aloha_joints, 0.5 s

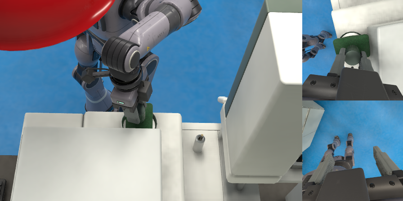R joints 138 44 -97 90 -54 115 -128, 376 -251 1308, 0 0 -100, 0 -100 0, 94. L joints -13 144 10 58 130 -111 99, 367 521 1350, -8 15 -98, 91 42 -1, 34. Torso joints 436. Camera 725 873 2243, -39 -34 -86, -71 71 4
[-0.228, 2.517, 0.175, 1.008, 2.276, -1.937, 1.735, 0.36, 2.404, 0.764, -1.698, 1.566, -0.942, 2.010, -2.234, 1.00, 0.436]

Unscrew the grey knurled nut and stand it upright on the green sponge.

[-0.216, 2.505, 0.171, 1.045, 2.272, -1.917, 1.753, 0.26, 2.404, 0.764, -1.698, 1.566, -0.942, 2.010, -2.234, 1.00, 0.436]
